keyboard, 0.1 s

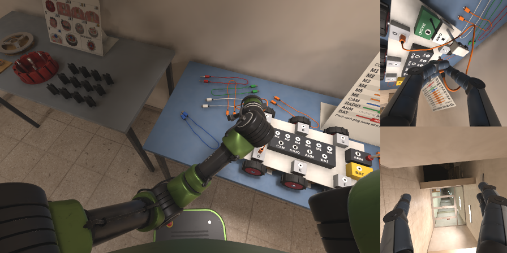R 907 376 32, 100 -3 7, -4 -100 0, 126, tips 0 -75 146, 12 74 147, -12 74 147. L 249 571 381, 44 81 38, -19 -33 92, 0, tips 0 8 144, 12 2 142, -12 -14 147. Base. Head -1 60. Camera 1647, 0 87 50, 100 0 0

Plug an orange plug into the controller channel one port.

L> d24 f14 w2 e2 l3 thumb 0 -1 0 middle 0 1 -1
